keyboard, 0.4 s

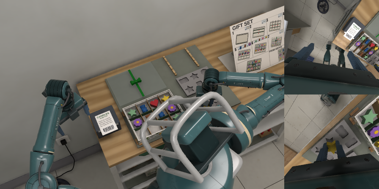R 224 1204 787, 1 100 1, -100 1 8, 26. L -323 958 569, 0 100 0, 72 0 70, 110. Base. Camera 2147, -6 81 58, 100 7 0

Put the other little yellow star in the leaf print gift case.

R> a86 f1 s35 q9 x10
